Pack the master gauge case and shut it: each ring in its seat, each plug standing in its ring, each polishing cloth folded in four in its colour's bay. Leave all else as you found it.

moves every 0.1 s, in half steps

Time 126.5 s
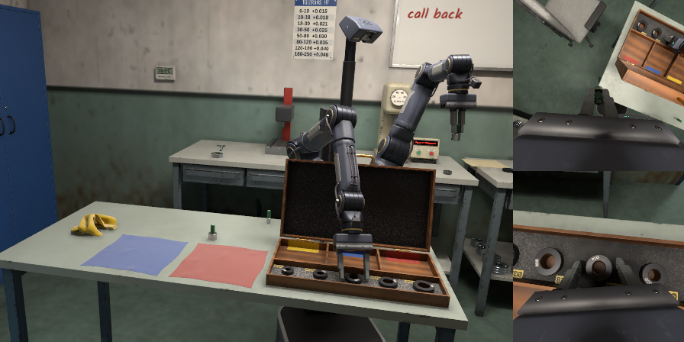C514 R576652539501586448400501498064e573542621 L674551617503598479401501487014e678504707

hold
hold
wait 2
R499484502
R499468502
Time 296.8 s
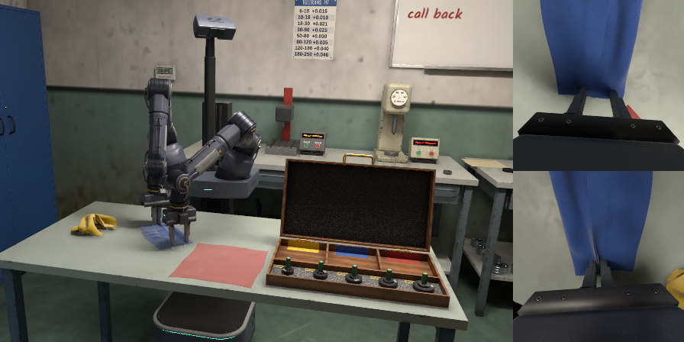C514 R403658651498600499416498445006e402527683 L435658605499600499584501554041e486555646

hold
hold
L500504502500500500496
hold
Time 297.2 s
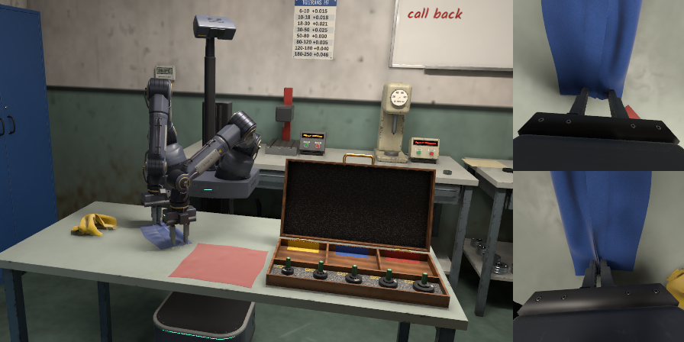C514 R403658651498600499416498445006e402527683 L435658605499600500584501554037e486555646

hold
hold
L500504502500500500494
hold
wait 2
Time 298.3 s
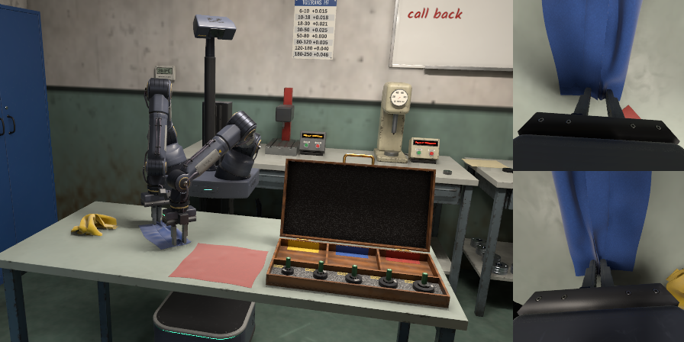C514 R403658651498600499416498445006e402527683 L435658605499600500584501554023e486555646

hold
hold
hold
L500504502500500500494
hold
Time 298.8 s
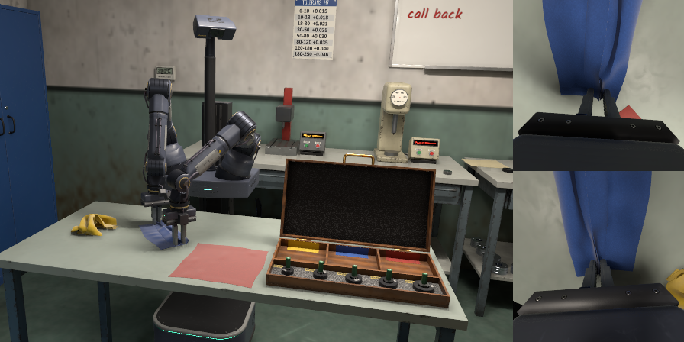C514 R403658651498600499416498445006e402527683 L435658605498600500584502554018e486555646

hold
hold
L501504504500500500495
hold
hold
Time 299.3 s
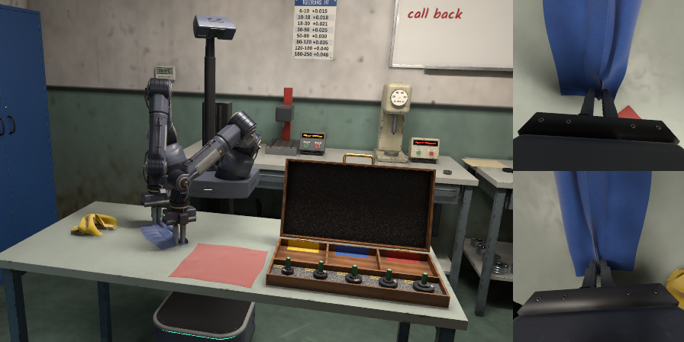C514 R403658651498600499416498445006e402527683 L435658605498600499584502554013e486555646

hold
L500504502500500498496
hold
hold
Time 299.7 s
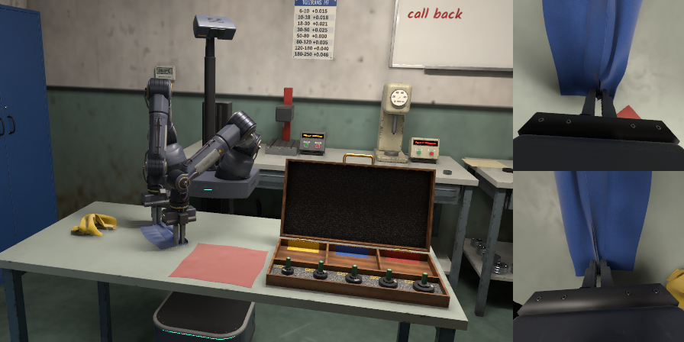C514 R403658651498600499416498445006e402527683 L435658605499600499584501554010e486555646

hold
L502504501500500500497
hold
L500504502
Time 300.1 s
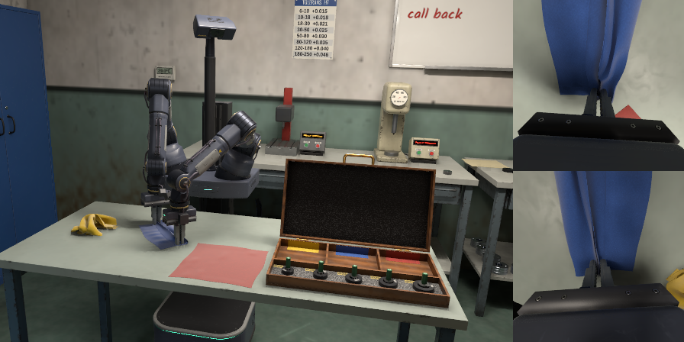C514 R403658651498600499416498445006e402527683 L435658605499600499584501554006e486555646

hold
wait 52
R499500502502498500500 L500498502502498500500
R499494504503496497500 L499492504501496498500
R499488504501498498495 L499486504501496498495
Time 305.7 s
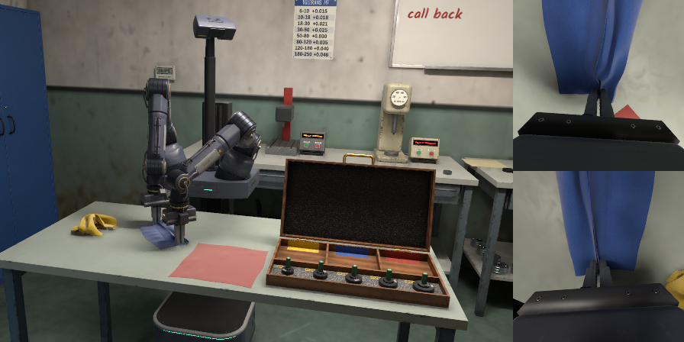C514 R403657651500600500417500444004e401527683 L435657605500600500583500556005e486555646

R499484504 L501480504
R501482504 L503480503
R502482501 L503480503
R502482501 L500480502
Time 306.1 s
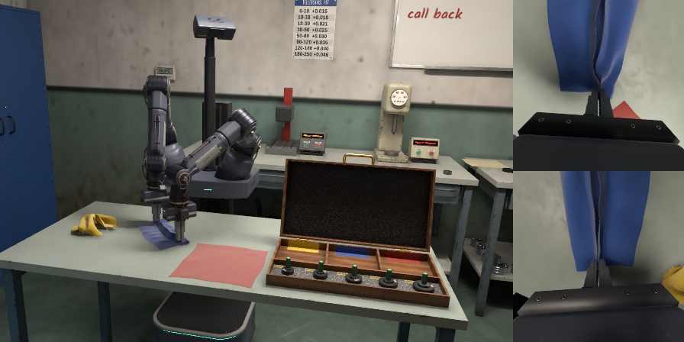C514 R403653651500600500417500444002e400524685 L435653605500600501583500556003e486552647

R501482504 L500480502
R501482504 L501482504
R501482504 L501482506
R501486504 L501486504
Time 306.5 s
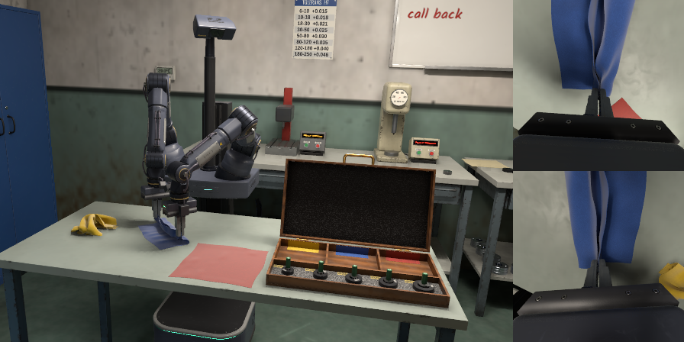C514 R403650651500600500417500444002e400522688 L435649605500600500583500556003e487550648

R500490502 L502490501
R500494502 L502494501
hold
hold
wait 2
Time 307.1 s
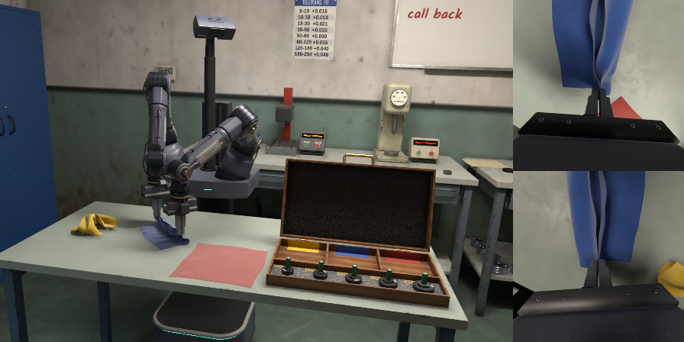C514 R403649652500600500417500444002e400521689 L436648605500600501583500556003e488549648

R505496503498500500500 L503496505499500502500
R510492508497500503500 L510494508497500505500
R515488513496500507500 L517488512494500508500
R520486516494500510500 L520484516494500508500
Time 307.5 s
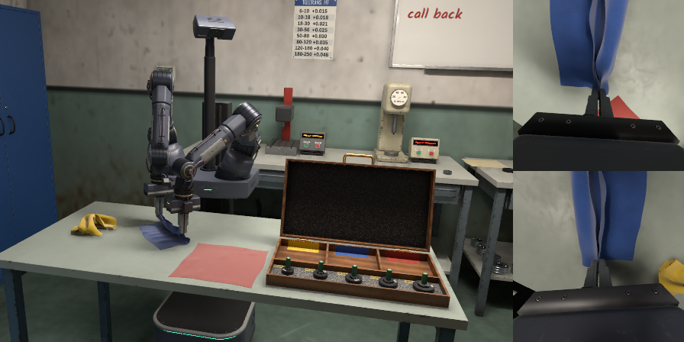C514 R405647653497600498417496444002e403520691 L438647607496600498583504556003e491547649

R523486517494500510500 L523484517494500510500
R523486517494500510500 L525486517494500510500
R523490517492500510500 L525488517492500510500
R523494517493500512500 L521492518492500510500
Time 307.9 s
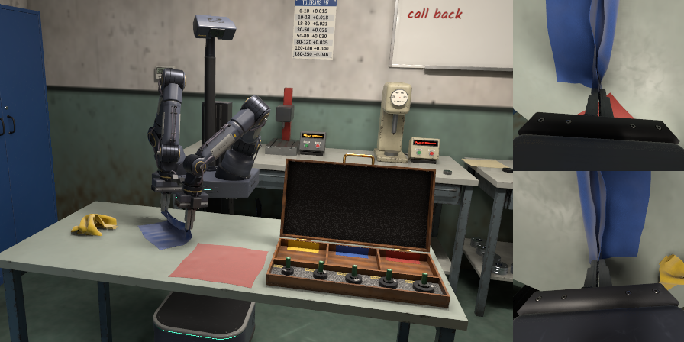C514 R410645656490599493418487444002e413518697 L443645610489599493582513556003e498541653

R520500516493500512500 L521500518493500512500
R520506514493500512500 L520508516493500512500
R520512516492500510500 L520512516493500512500
R523514517493500512500 L521512518492500510500
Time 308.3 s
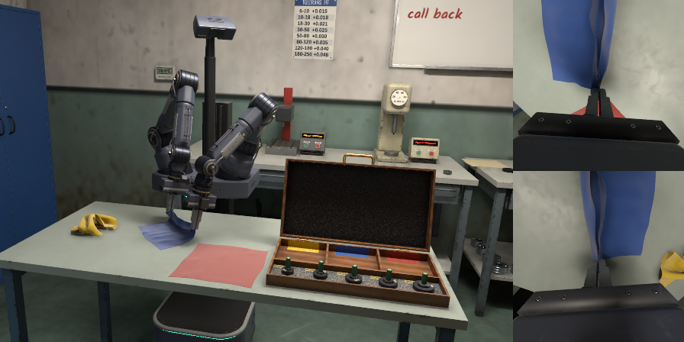C514 R415647659481598488419478445002e426519702 L447646613481597488581523555003e505538656

R521516518493500512500 L521514518492500510500
R521516518491498512500 L520516516493500512500
R520516516490500511500 L520516516493500512500
R520516516493500512500 L520514516491500512500
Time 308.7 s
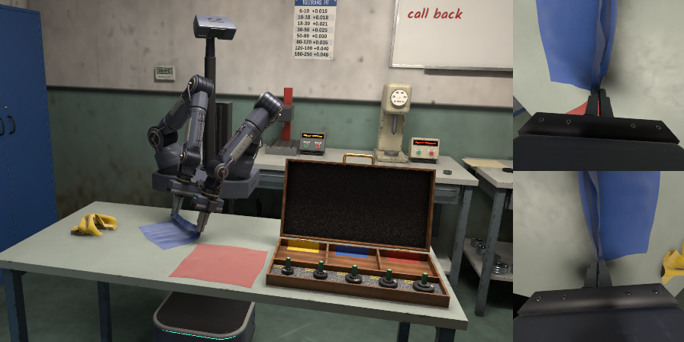C514 R419650662473595482422468447002e439525709 L452650616473595482578532553003e510537658

R520514516493500512500 L520514516491500512500
R520514516493500512500 L518514516493500512500
R522512515492500510500 L518514516494500510500
R520510516494500508500 L518510516494500508500
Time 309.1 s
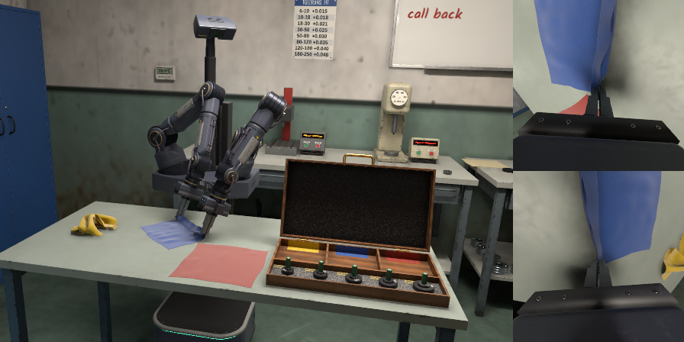C514 R424653665466591477425459449002e451531717 L456653619466591477575541551003e514537659

R515506513495500505500 L515506513495500505500
R509504510497500503516 L511502510497500505515
R504502507
hold
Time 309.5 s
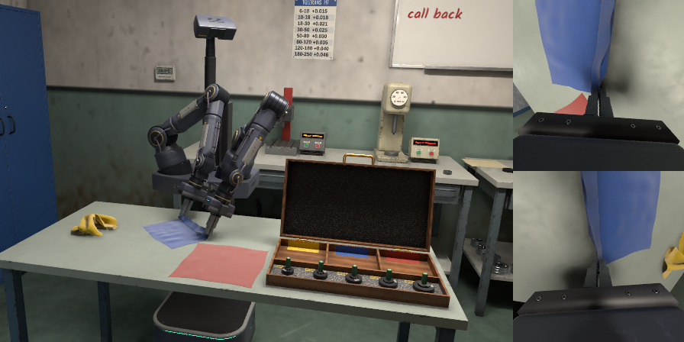C514 R426654666464590475425456450004e455534721 L458654620463590476574544551007e516536660

hold
hold
hold
hold
R503498505502500500500 L503498505500500498500
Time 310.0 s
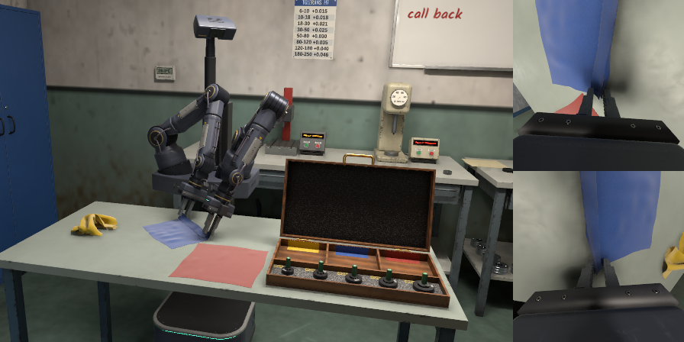C514 R426654666464590475425456450018e455534721 L458654620463590476574544551018e516536660

R508496508503500497500 L510496508501500496500
R515494513505500495500 L515492513504500493500
R520490516504500491505 L518488516506500492503
R518482514507500488500 L516480517507500488500
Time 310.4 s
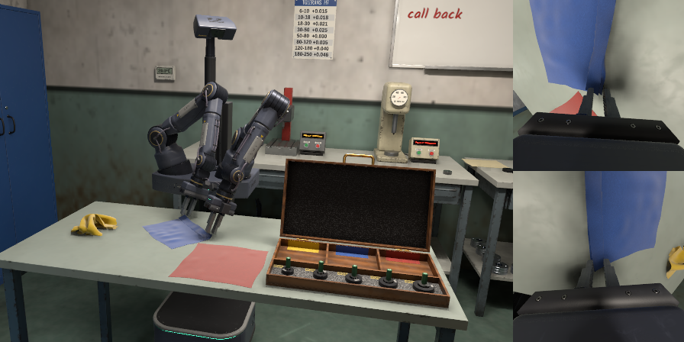C514 R429653668467592478424460448018e453532721 L461653622467592478576540552018e518535662

R511472512510500483507 L511470512510500483507
R499464504514500480500 L499462502512500481500
R491460496515500478507 L489458496515500478508
R477466489515500478500 L476464487515500478500
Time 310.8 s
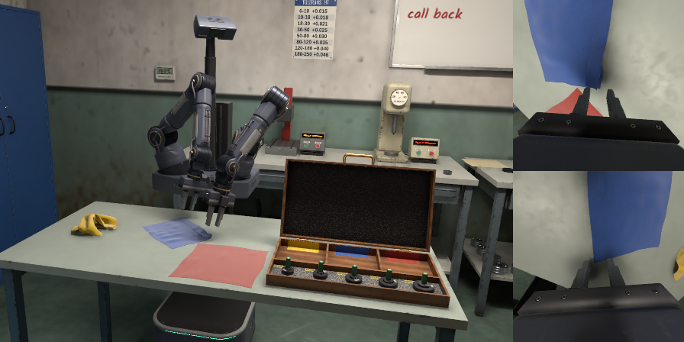C514 R430646669480597487420476445032e438521715 L462645623480597486580525555032e516532664

R465476484513500478507 L469476481515502478507
R458486477513500478500e402478443 L463486476513500478500
R457490475514500480503 L461492474514500480503
R464492480510500483500 L466496477510500483500
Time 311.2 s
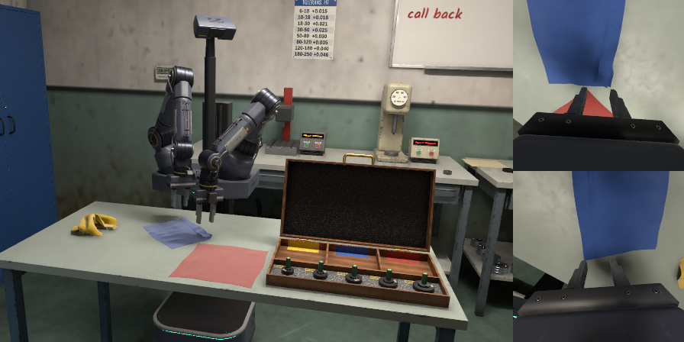C514 R422643664495600497418494444042e418515703 L455642618494600497583506556042e506535658

R474496488507500488500 L476498485507500488500
R486498495 L488496495
L496498499
R500498502
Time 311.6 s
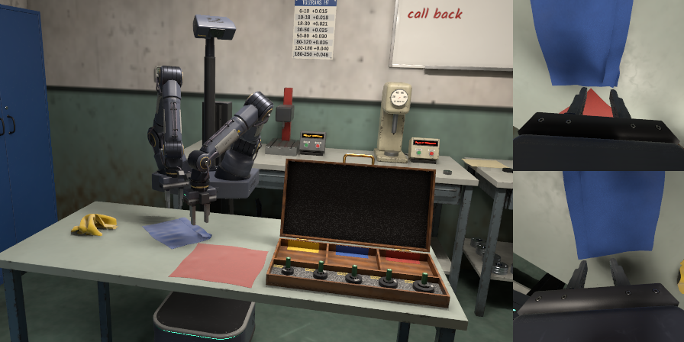C514 R419642662500600500417500444042e410515700 L452642616500600500583500556042e501537655

hold
R498500500 L498500500
R488504495 L490504494
R478510487500498500500 L483510488500498500500
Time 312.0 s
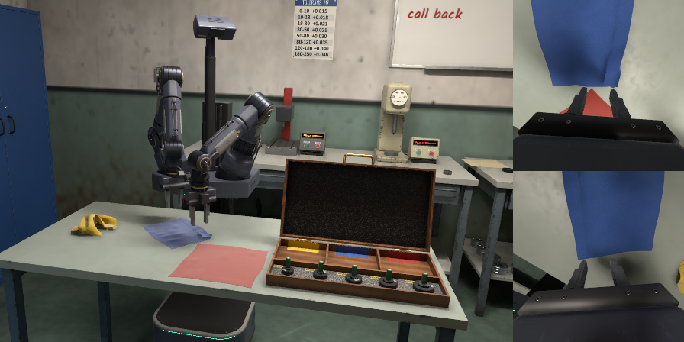C514 R418642662500600500417500444042e410515699 L451642615500600500583500556042e501538655

R466516477500496500500 L470518478500496500500e478532478
R458520471500494500500 L461522472500494500500e469540472
R453522466 L456524469500494500500
R451524464500496500500 L455526467
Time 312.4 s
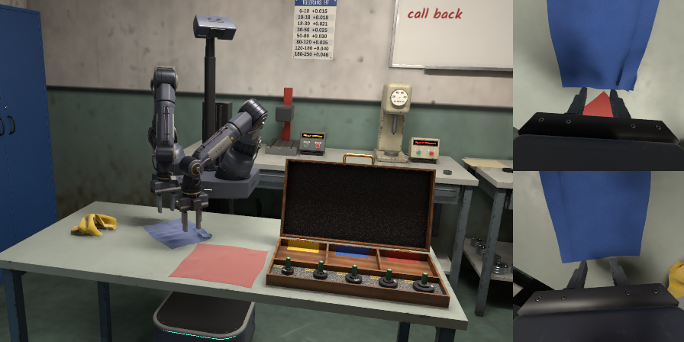C514 R410647656500600501419500441042e405519692 L444647609500600501581500559042e495545650

R451526466500494500500 L458526471500496500500
R453526468498494500500 L461524472498494500500
R458526471498496500500 L467524475498494500500
R465524475500496500500 L475524481
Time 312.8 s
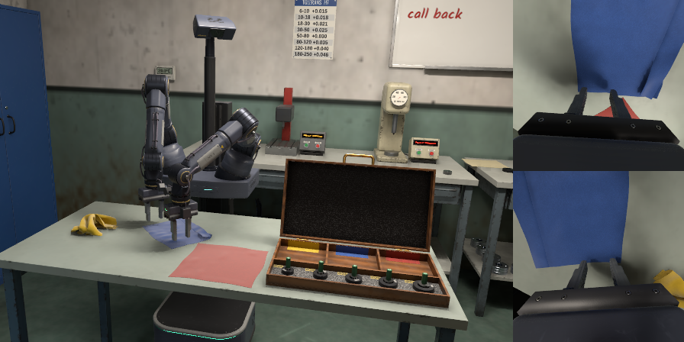C514 R400652648500600500421500438042e398524685 L436652603500600500579500562042e487553646

R480524484 L486524491
R490524494 L493522497
R498520499 L498516500
R498514500 L500510502
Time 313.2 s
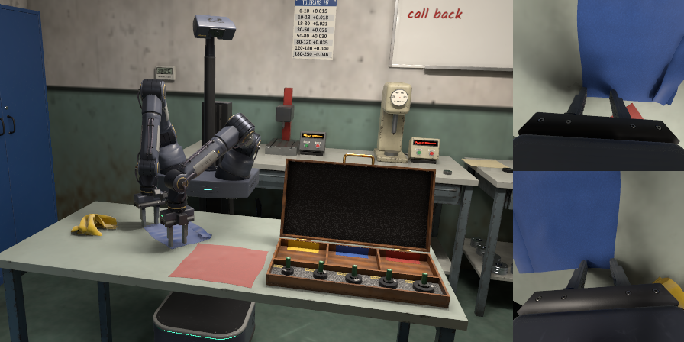C514 R397657646500600501422500437042e396528681 L434657601500600500578500562042e484557645

R500508502 L500506502
R500506502 L500504502
hold
R499506502500500500494 L500502502500500500493
hold
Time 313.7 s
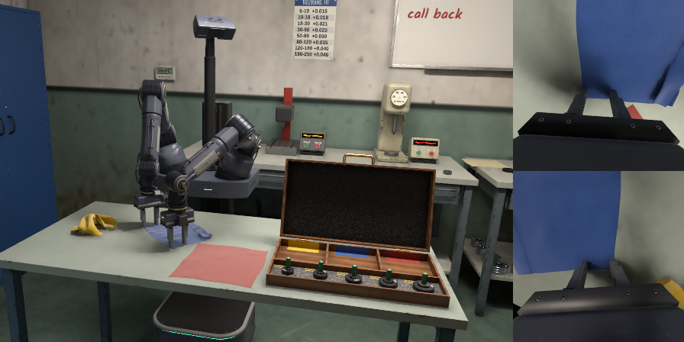C514 R397658646500600500422500437042e396529681 L434658601500600500578500562042e484558645

hold
L500502502500500500504
hold
hold
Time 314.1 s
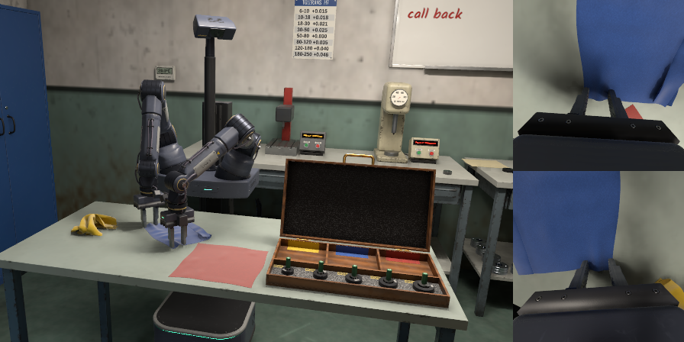C514 R397658646500600500422500437036e396529681 L434658601500600500578500562035e484558645

R500506502500500500494 L500502502500500500495
hold
hold
hold
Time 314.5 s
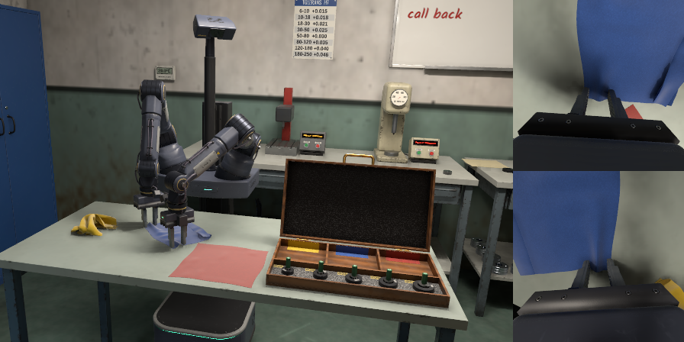C514 R397658646500600500422500437031e396529681 L434658601500600500578500562031e484558645

hold
hold
R499506502500500500494 L500502502500500500495
hold
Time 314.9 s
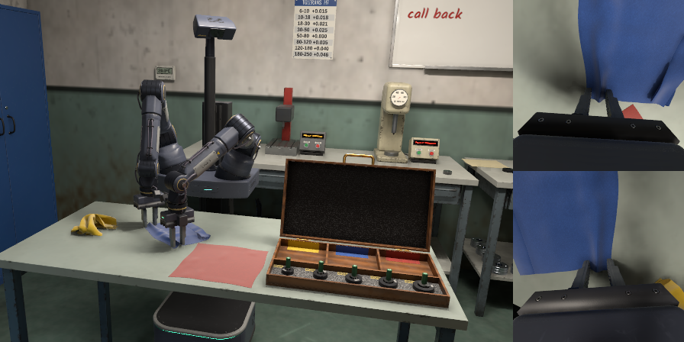C514 R397658646500600500422500437030e396529681 L434658601500600500578500562026e484558645

hold
hold
R501506504500500500494 L500502502500500500494
hold
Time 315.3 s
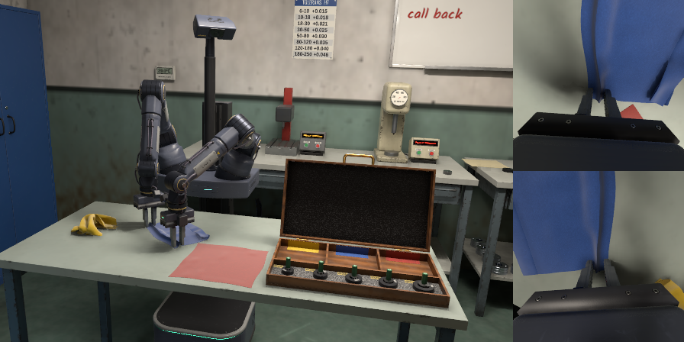C514 R397658646500600500422500437020e396529681 L434658601500600500578500562020e484558645

hold
hold
R499506504500500500495 L500502502500500500495
hold
R499506502500500500494 L500502502500500500494
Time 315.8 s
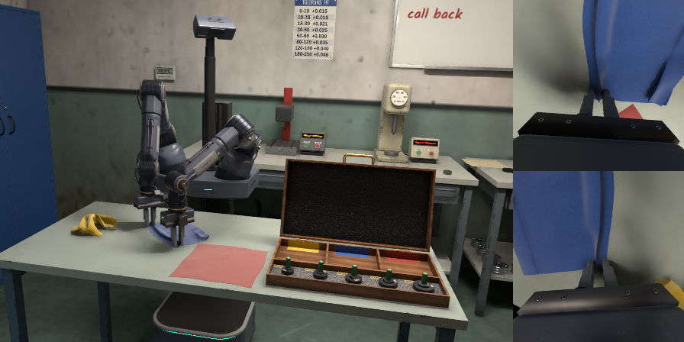C514 R397658646500600500422500437010e396529681 L434658601500600500578500562010e484558645

hold
hold
hold
R499506504500500502497 L500502502500500500497
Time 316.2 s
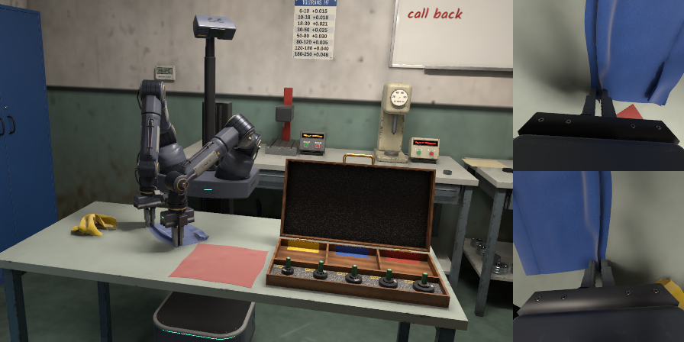C514 R397658646500600500422500437005e396529681 L434658601500600500578500562004e484558645

hold
hold
L499502502500500500495
hold
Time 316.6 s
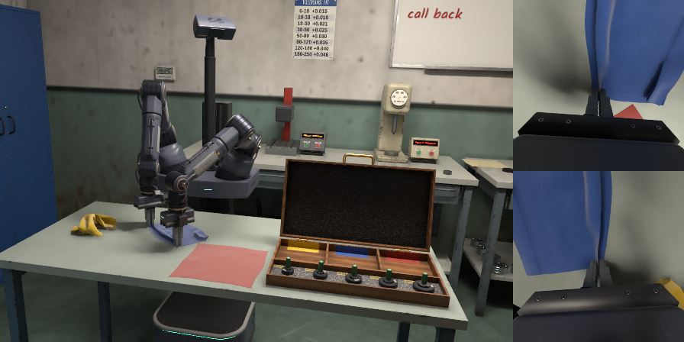C514 R398658646500600500422500437004e396529681 L434658601500600500578500562002e484558645

hold
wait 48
R499496502 L500492502
R497486503 L500482502
R499474502500502500495 L499472502
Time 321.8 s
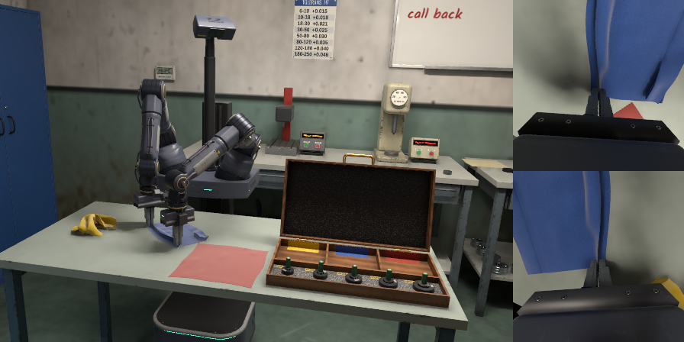C514 R397656646500600500422500437003e396528681 L434656601500600500578500562002e485557645

R499468504 L499466502
R501466504500500500500 L501466504
R500466502 L501466504
R499460502 L499462502
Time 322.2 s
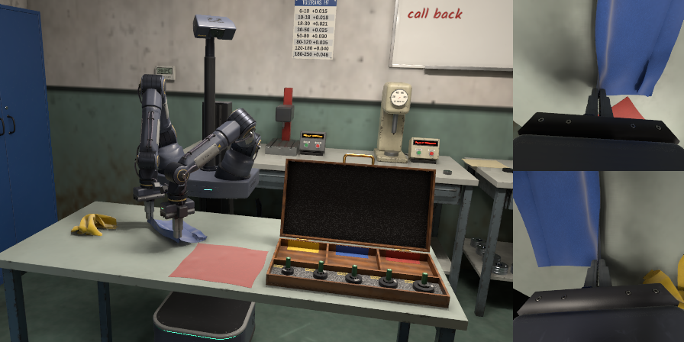C514 R397649646500600500422500437002e395523685 L434649601500600500578500562002e486553646

R495456503499500502500 L494456501498500500500
R490448500497502503500 L487450499497500503500
R487442499497504505500 L481444496497502505500
R483438496497504505500 L478438493495504505500
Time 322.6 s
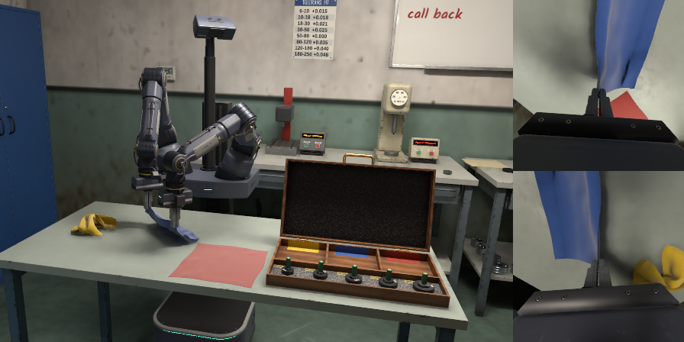C514 R395638646497600498421497439002e395517693 L431638601497600498579503561002e486548649

R482436494496504507500 L478434493495504505500
R481436496496502507500 L476432493496504507500
R483436498496502507500e505476540 L477434491496504507500
R481434496496504507500 L477434489496504507500
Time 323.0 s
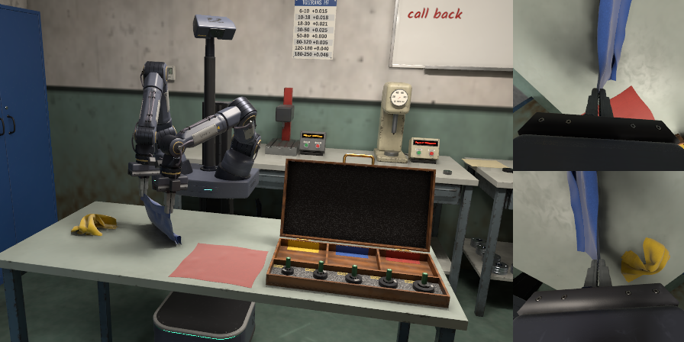C514 R391625644493600495420491441002e394511702 L426625598493600495580509559002e486542651

R481436496496504507500 L477436491496504507500
R478438495496504507500 L475436489494502508500
R478440493494502508500 L473438490494502508500
R475442489494502510500 L468440487494502508500
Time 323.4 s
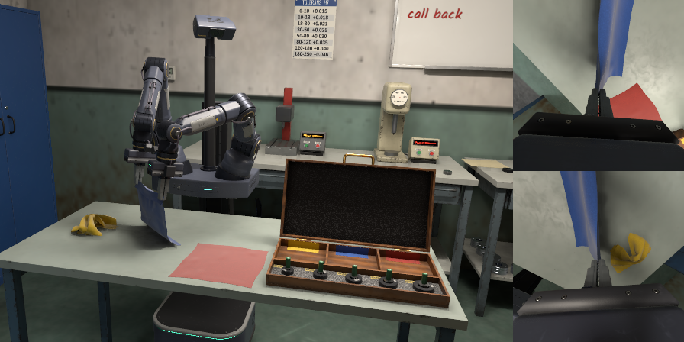C514 R387612643488599491419485443002e393507710 L421612596487599491581515557002e485539653

R470440486494502510500 L463442484494502510500
R468440485494502510500 L461444482492502510500
R468442485492502510500 L463446484492502510500
R473450488494502510500 L471450488494502508500
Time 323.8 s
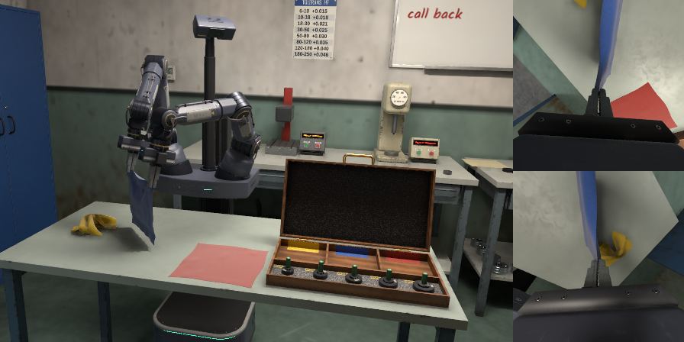C514 R380600639481597487420477445002e392504715 L413600592480597487580524555002e481538654

R480466494496502507500 L482464494495500505500
R489482498 L491480498
R496492501 L498492500499500502500
hold
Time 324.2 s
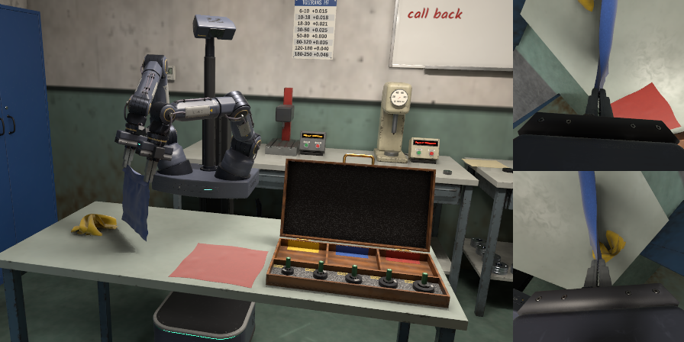C514 R378597639478597486420474446002e391504717 L411597591478597485580526554002e480537655

hold
hold
hold
hold
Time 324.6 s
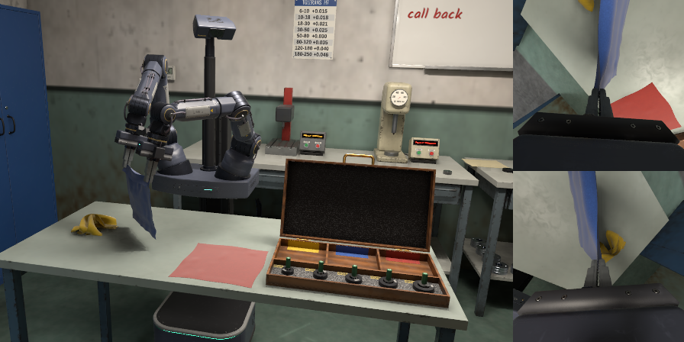C514 R378597639478597486420474446002e391504717 L411597591478597485580526554002e480537655

R503500503 L503500503
hold
hold
L500498502
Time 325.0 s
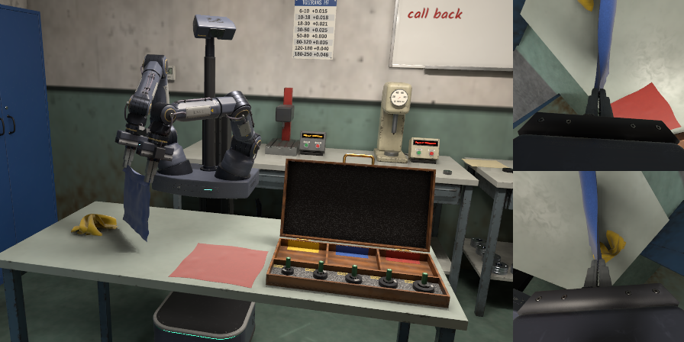C514 R378597639478597486420474446002e391504717 L412597591478597485580526554002e480537655

hold
hold
hold
hold
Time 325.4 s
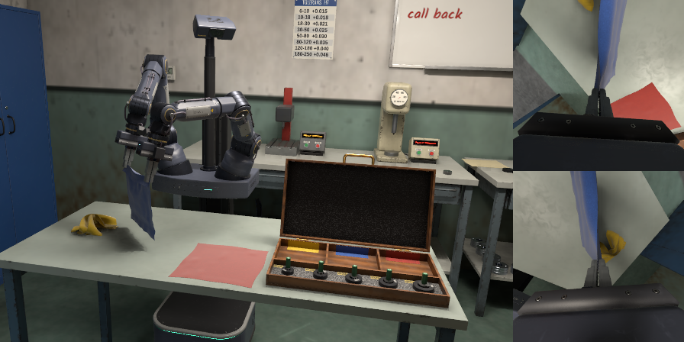C514 R378597639478597486420474446002e391504717 L412597591478597485580526554002e480537655

hold
hold
hold
hold
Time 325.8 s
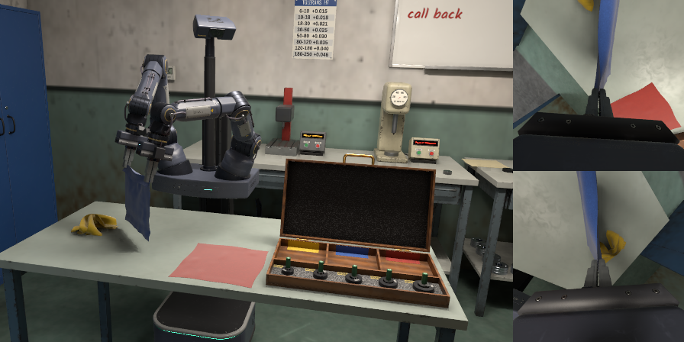C514 R378597639478597486420474446002e391504717 L412597591478597485580526554002e480537655

hold
hold
hold
hold
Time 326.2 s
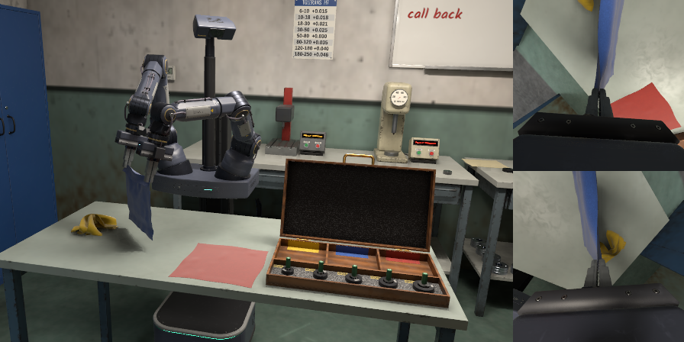C514 R378597639478597486420474446002e391504717 L412597591478597485580526554002e480537655

hold
hold
hold
hold
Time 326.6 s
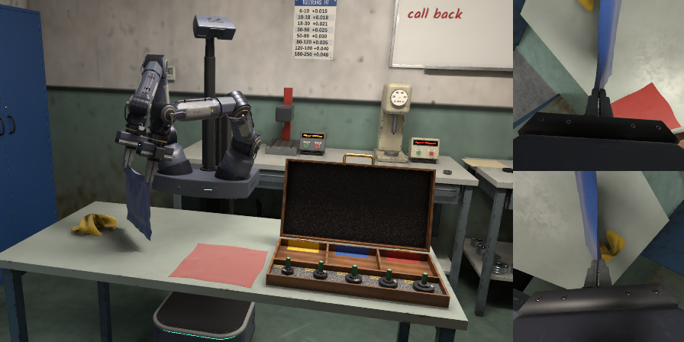C514 R378597639478597486420474446002e391504717 L412597591478597485580526554002e480537655

hold
R500500502
R500508502 L501508504
R503518503 L503518505
R507530504 L506530507e512512491
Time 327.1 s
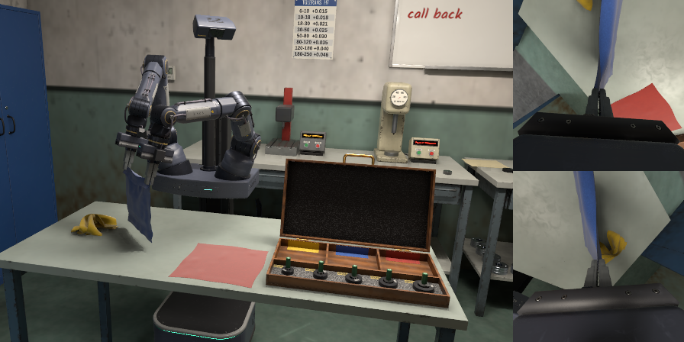C514 R378600639478597486420474446002e391504716 L412600592478597485580526554002e481538655

R512536509 L511536510
R520536516e522504489 L518536516
R527532520 L528532522
R535528525 L535528527
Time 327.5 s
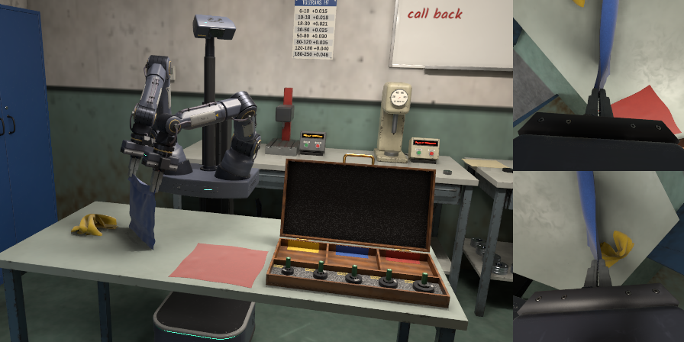C514 R383607642478597486420474446002e395505714 L416607595478597485580526554002e486537654

R535528527 L537528526
R535530527498500500500 L537530526
R535534527 L537532526
R535536527 L537536526500500502500
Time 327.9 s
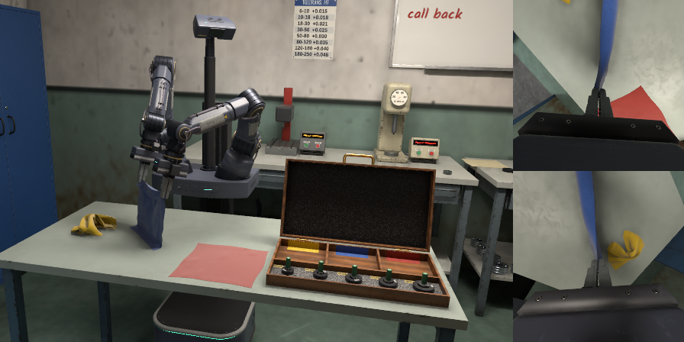C514 R390614647478596485420473446002e400505715 L424614600478596485580526554002e493535656

R535538525499500502500 L537536524
R534540523 L535540525499500502500
R535542525 L534540523
R535540527498500500500 L532538523499500502500
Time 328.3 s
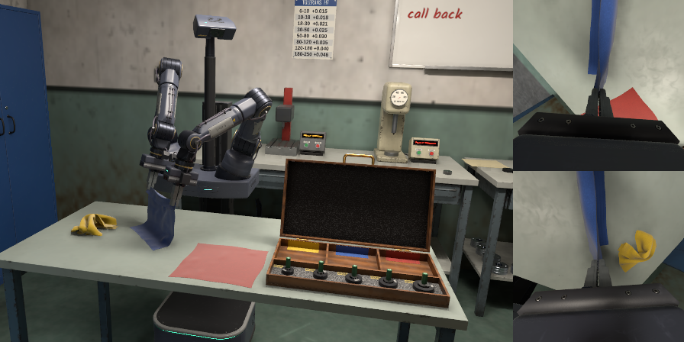C514 R397623651477596485420472446002e407507713 L431622604477596484579528554002e500534658

R533540527499500502500 L532538523
R533540527499500502500 L534536523499500502500
R535542525 L534536523
R535542525498500500500 L533538525499502502500
